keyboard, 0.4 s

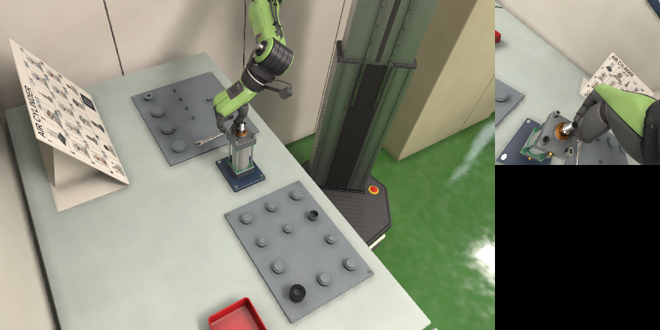R -23 722 721, -5 99 10, -92 -1 -39, 0, tips 15 36 123, 16 58 124, 7 45 63, -10 43 56. Base. Camera 881, 2 77 64, 100 -3 0

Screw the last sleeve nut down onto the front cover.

> z5 thumb 0 -6 1 index -1 5 1 middle 0 0 3 ring 0 -2 5
